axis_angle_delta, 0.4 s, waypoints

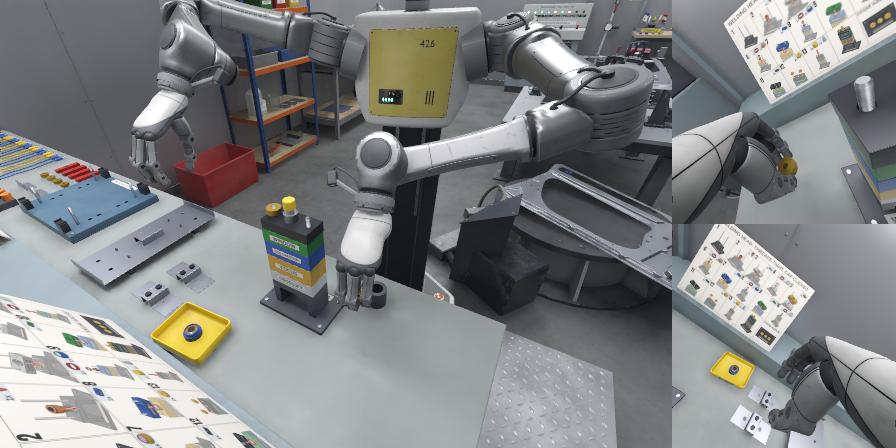R 605 -404 295, 0 0 -100, 97 -26 0, 46, tips 13 19 134, 25 82 135, 6 82 135, -11 82 131. L 683 -21 143, 0 -1 -100, -100 1 0, 21, tips 16 -32 134, 25 -70 136, 7 -69 136, -11 -63 132. Base. Camera 1070 83 570, -78 -26 -57, -30 95 -4

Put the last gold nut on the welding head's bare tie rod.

right position: 0.0 0.0 0.0; gripper: 4.6; thumb: 0.0 0.0 0.0; index: 0.0 0.0 0.0; middle: 0.0 0.0 0.0; ring: 0.0 0.0 0.0
left position: -2.5 -4.5 12.9; rotation: 0.02 0.02 1.00 20.8; gripper: 0.6; thumb: 0.3 -2.1 -0.7; index: -0.1 1.3 -0.4; middle: 0.0 0.9 -0.3; ring: 0.0 -0.1 0.0
base: 0.0 0.0 0.0
